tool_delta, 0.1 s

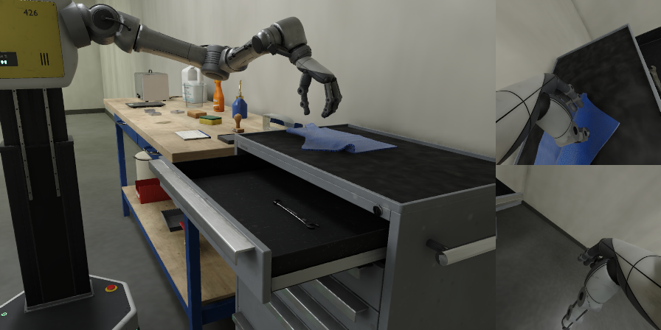R -682 -1 772, 0 100 0, 44 0 -90, 104, tips 9 -10 133, 25 112 135, 7 113 135, -11 113 131. L 188 149 1074, -1 100 1, -82 -1 57, 39, tips 14 -23 134, 25 -78 136, 7 -79 135, -11 -79 131. Camera 361, 0 27 96, 100 0 0

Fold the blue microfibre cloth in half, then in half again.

R500500500500500500500 L508497500501500504501t500500500i500500500m500500500r500500500
